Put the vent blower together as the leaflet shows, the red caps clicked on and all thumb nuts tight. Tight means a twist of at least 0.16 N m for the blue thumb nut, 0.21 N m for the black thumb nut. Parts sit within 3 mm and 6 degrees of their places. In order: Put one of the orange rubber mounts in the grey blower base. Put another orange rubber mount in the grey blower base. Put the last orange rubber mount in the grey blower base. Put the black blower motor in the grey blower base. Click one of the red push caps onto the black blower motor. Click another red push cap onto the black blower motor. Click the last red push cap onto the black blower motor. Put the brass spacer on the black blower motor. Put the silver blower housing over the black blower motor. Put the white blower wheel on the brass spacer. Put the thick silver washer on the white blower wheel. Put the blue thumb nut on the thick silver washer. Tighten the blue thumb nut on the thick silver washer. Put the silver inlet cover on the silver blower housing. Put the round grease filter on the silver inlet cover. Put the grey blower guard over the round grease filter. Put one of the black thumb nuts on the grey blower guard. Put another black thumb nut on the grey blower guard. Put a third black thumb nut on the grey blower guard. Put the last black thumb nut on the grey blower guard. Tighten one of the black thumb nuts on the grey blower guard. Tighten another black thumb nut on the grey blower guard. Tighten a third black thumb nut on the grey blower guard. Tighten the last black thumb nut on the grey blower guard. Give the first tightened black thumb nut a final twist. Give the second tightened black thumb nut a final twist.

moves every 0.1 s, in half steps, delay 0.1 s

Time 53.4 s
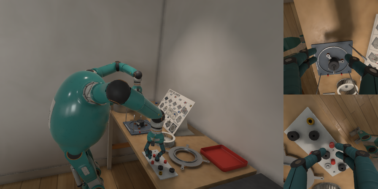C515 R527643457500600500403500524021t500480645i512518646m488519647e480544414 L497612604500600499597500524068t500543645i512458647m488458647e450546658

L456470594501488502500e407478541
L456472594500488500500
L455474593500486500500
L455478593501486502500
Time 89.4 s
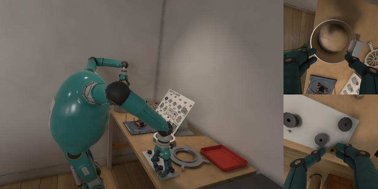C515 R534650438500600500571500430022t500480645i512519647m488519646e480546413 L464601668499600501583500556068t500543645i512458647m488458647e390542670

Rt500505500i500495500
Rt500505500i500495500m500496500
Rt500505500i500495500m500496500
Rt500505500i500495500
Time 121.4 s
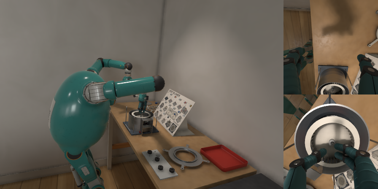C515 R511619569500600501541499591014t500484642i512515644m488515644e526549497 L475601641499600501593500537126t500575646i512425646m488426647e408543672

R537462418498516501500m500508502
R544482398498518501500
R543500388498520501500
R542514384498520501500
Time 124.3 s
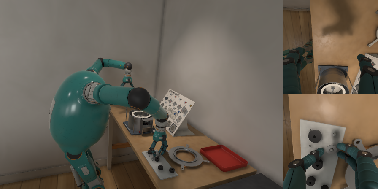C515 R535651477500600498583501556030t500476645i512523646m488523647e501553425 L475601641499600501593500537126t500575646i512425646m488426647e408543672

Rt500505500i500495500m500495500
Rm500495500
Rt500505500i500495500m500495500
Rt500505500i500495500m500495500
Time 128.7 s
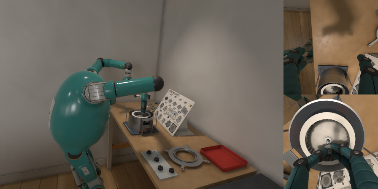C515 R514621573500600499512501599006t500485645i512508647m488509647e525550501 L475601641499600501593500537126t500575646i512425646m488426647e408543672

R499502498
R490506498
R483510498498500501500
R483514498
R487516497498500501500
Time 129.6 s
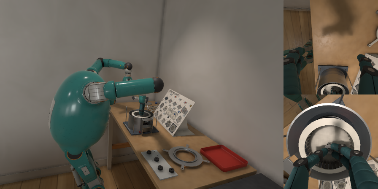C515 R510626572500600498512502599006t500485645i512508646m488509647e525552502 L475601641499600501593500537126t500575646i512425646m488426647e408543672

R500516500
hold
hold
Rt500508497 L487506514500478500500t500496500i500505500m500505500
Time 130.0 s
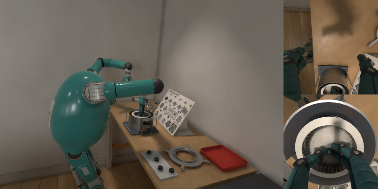C515 R510629572500600498512502599006t500485645i512508646m488509647e525554502 L475601641499600501593500537126t500575646i512425646m488426647e408543672

Rt500504498i500499499m500498498 L471512531500456500500t500488500i500513500m500512500
Rt500496500i500508500m500508499 L452518547499440498500i500512500
Rt500491500i500515500m500514499 L440522558501428497500t500491499i500511499m500510499
Rt500490500i500515500m500514500 L431524567502420499500t500493500i500512500m500510500
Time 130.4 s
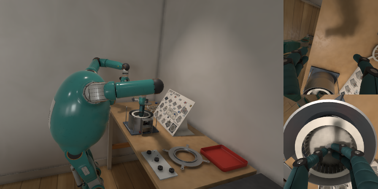C515 R510629572500600498512502599015t500481645i512514646m488514646e525554502 L466605650500600501568499573106t500563646i512440647m488439647e395543671

Ri500510500 L428526571500420500500t500494500i500505500m500511500
Rt500498500 L425526572500420500500t500494500i500506500m500505500
R500498500 L422526572500418500500t500494500m500504500
R500480500 L421526570499420498500t500501500i500505500e424494467
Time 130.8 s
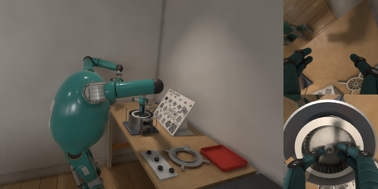C515 R510629572500600498512502599031t500475645i512524646m488523646e525554502 L449611666500600501512499599090t500555646i512448646m488448647e376540666

R502460495e499472494 L421528570499420498500t500491501i500512500m500511500e433498467
R507452478500504500500e501466475 L424526566502420499500t500497500i500501501m500501500
R512450458500508500500e500468453 L425526564502422499500t500492500i500504501m500505500
R521454431500510500500e503470427 L434522554500428500500t500501499i500495500m500496500
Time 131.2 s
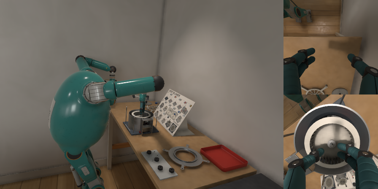C515 R512619568500600498515502599031t500476645i512524646m488523646e526548496 L432617681500600501453499588080t500550646i512453647m488453647e363539659

R526456410500512500500e499470406 L443518547500436500500
R529462399498512501500 L457516535500448500500
R529460399500512500500 L472508524502462499500
R529470399500514500500 L485506510501480502500
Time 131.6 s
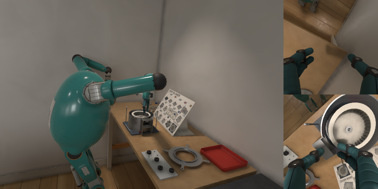C515 R517611550500600499523501597031t500476645i512524646m488523646e525543480 L422620688500600501424499565084t500551646i512450647m488450647e359538656

R531470399498514501500
R530470397498512501500e463484402 L500500500500500500500
R529472399499512498500e456484406
R524476411499512498500
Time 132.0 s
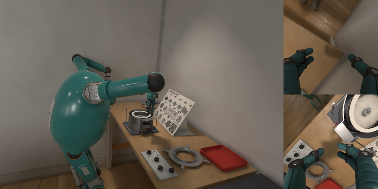C515 R524604527500600499533501595031t500476645i512524646m488523646e519540456 L421620689500600501420499560084t500551646i512450647m488450647e359538655

R520482425498512501500
R516488444498508501500
R512492462500506500500
R506496481
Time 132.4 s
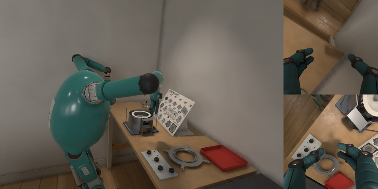C515 R527600512500600499539501592031t500476645i512524646m488523646e510539441 L421620689500600501420499560084t500551646i512450647m488450647e359538655

R502498495
hold
hold
B500501498
B500504491
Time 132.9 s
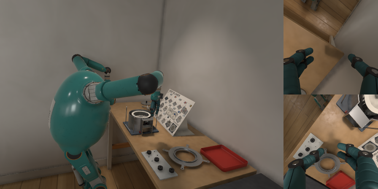C515 R528600511500600499540501592031t500476645i512524646m488523646e509540439 L421620689500600501420499561084t500551646i512450647m488450647e359538656

L500500500 B499508480
B499513469
B499517460
B499521452
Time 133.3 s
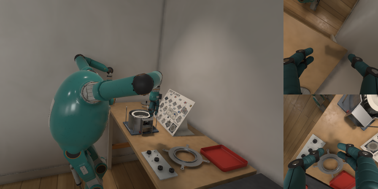C515 R525600507499600499545501589031t500476645i512524646m488523646e502540437 L428620691500600502424499565084t500551646i512450647m488450647e364538661

B499524444
B499527437
B499529431
B499531427
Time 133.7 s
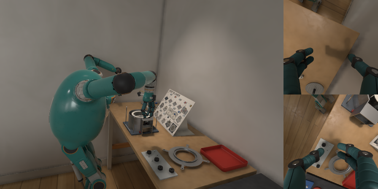C515 R515600499499600499560501580031t500476645i512524646m488523646e480540433 L450620696500600502436499577084t500551646i512450647m488450647e382538678

B499532423
B500533422
B500533421
B499532423
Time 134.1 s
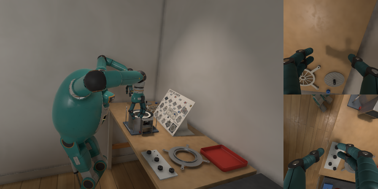C515 R499600490499600499577501564031t500476645i512524646m488523646e450540434 L482620697500600501455499589084t500551646i512450647m488450647e411538695

B499531425
B499530429
B499528434
B499525440
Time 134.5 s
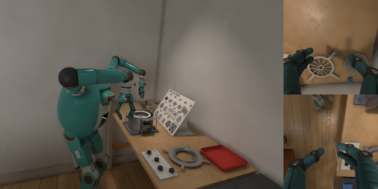C515 R479600485499600499590501543031t500476645i512524646m488523646e415540445 L516620690501600501480499598084t500551646i512450647m488450647e450538706

B499522448
B499519456
B499515465
B500510475
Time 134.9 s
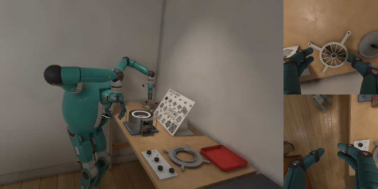C515 R468600485499600500596501528031t500476645i512524646m488523646e399540453 L535620681501600501495499600084t500551646i512450647m488450647e470538707

B500506485
hold
hold
hold
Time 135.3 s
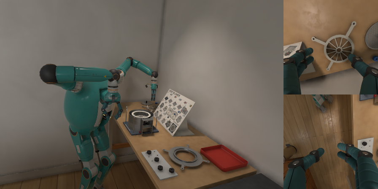C515 R465600485499600500597501525031t500476645i512524646m488523646e396540455 L539620679501600501499499600084t500551646i512450647m488450647e474538707

hold
hold
L506504520502494499500t500492500i500506500m500505500
L513508543503486496500t500486500i500512500m500511500
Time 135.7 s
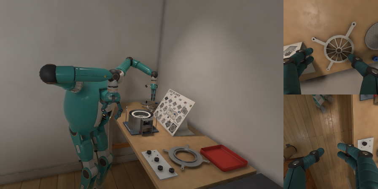C515 R465600485499600500597501525031t500476645i512524646m488523646e397540455 L539620679501600501498499600084t500551646i512450647m488450647e474538707

L521516570502480495500t500488500i500512500m500511500
L527520592503476492500i500512500m500511500
L530524606503474492500t500493500i500512500m500512500e503506501
L533528611503472492500t500489500i500512500m500512500e512512501
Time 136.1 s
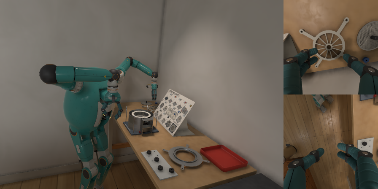C515 R465600485499600500597501525031t500476645i512524646m488523646e397540455 L543623693504600503484498599060t500538646i512462647m488461647e473537707

L534532613504472491500t500497499i500502499m500502499e522512500
L534532613504472491500t500488497i500509498m500509498e534514496
L533536611503472492500t500498500i500501500m500501500e541518492
L529542604503474492500t500489498i500508499m500509499e548524489
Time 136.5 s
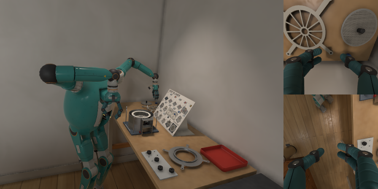C515 R465600485499600500597501525031t500476645i512524646m488523646e397540455 L551631721510599507461498592037t500527644i512474646m488472646e481541706

L525540588503478492500t500500502i500500501m500501501
L520540569504480494500t500494499i500505499m500506499
L511536544502486495500t500503502i500498501m500499501
L504532521t500503501
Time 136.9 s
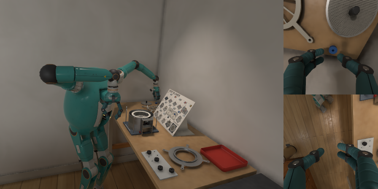C515 R465600485499600500597501525031t500476645i512524646m488523646e397540455 L556639737513599509448499585031t500524645i512476646m488476646e489545703

L501520506502498499500
L501506502
L500500500m500499500
hold
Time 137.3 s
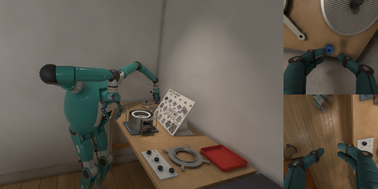C515 R465600485499600500597501525031t500476645i512524646m488523646e397540455 L556643740514599510445499584034t500526646i512475647m488475647e493547702

L499502498500496500500
L501506497500470500500
L502510495500446500500
L502518495500440500500
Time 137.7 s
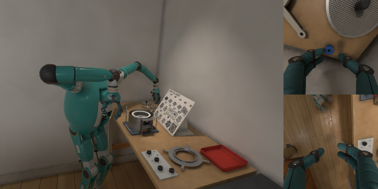C515 R465600485499600500597501525031t500476645i512524646m488523646e397540455 L556644740512598512433499574035t500526646i512475647m488475647e494547702

L501524497500448500500
L502528499502470499500
L498526501502490499500t500495500i500504500m500505500
L498516501t500494500i500505500m500506500
